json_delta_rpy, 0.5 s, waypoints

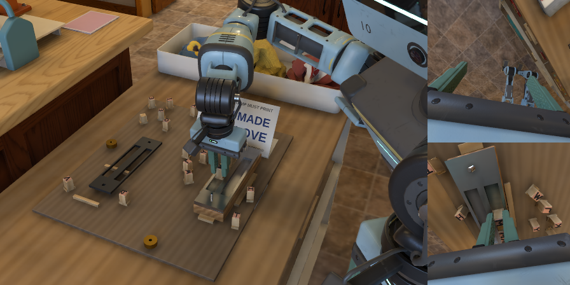R 417 -287 68, -9 -11 -99, 78 -62 0, 15. L 414 307 329, 0 0 -100, 0 -100 0, 110. Base. Camera 630 496 737, -20 -78 -59, -97 23 2

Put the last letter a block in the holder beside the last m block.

{"right": {"position": {"x": 0.1, "y": 0.0, "z": -0.1}, "rotation": {"roll": -0.2, "pitch": -0.3, "yaw": 0.0}, "grip": 0.27}, "left": {"position": {"x": 0.0, "y": -0.1, "z": 0.1}}, "base": {"forward": -0.5, "left": 0.0, "turn_left": 0.0}}
